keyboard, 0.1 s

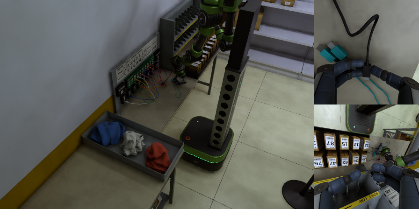R 416 1124 2192, -32 88 -35, -21 -43 -88, 22, tips 0 -20 130, 12 18 131, -12 19 130. L 217 1479 1936, -6 100 -3, 83 3 -55, 11, tips 0 15 127, 12 -14 130, -12 -13 130. Base. Camera 1490, 1 67 74, 100 -1 0

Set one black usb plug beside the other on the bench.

R> x1 L> d2 r11 w4 i2 e1 j1 x11 thumb 0 -1 0
